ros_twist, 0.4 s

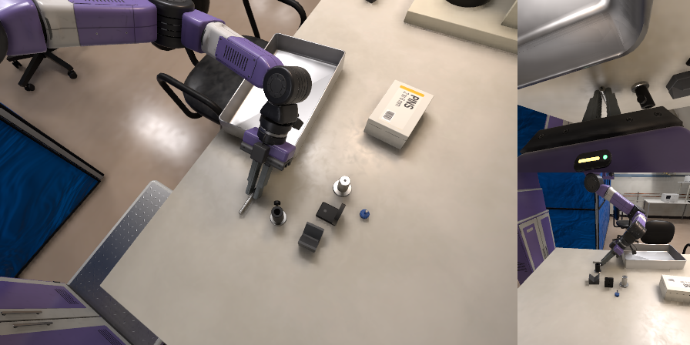R 424 -430 18, -64 0 -77, 0 -100 0, 12. Camera 260 -643 663, 29 32 -90, 54 -83 -12

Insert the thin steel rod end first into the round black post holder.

twist: {linear: {x: -0.003, y: -0.009, z: 0.102}, angular: {x: 0.00, y: -0.40, z: 0.00}}
gripper: {position: 0.000}
